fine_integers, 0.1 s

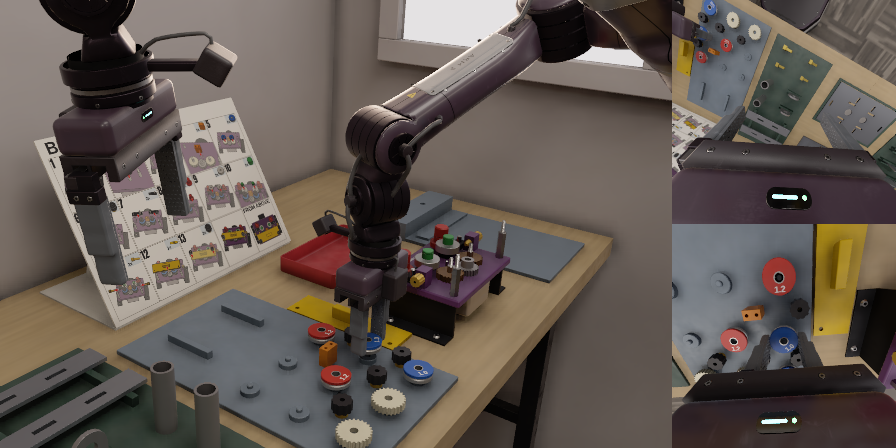R 500 -63 37, 0 0 -100, -1 -100 0, 39. L 523 287 304, -4 -14 -99, -36 92 -12, 110. Base. Camera 85 652 541, 51 -77 -38, -82 -57 3
49977,-6275,3693,-31394,126,-49,3923,52341,28671,30374,5621,-30182,1993,11000,0,0,0

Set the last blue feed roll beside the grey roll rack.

49920,-6351,3520,-31396,127,-49,3322,52344,28699,30365,5622,-30186,1976,11000,3,5,2
